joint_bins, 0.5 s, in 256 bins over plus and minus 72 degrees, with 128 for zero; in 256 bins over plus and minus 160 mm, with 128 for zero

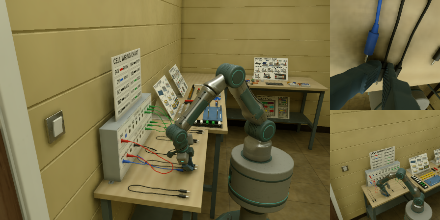R joints -46 32 104 -8 70 -133, 355 289 14, -20 -40 -89, 10 -91 39, 8. Torso joints 28. Base. Camera 125 1365 716, 30 -89 -34, -95 -32 0

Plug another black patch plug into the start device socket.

128 125 127 129 131 128 20 128 128 128 128
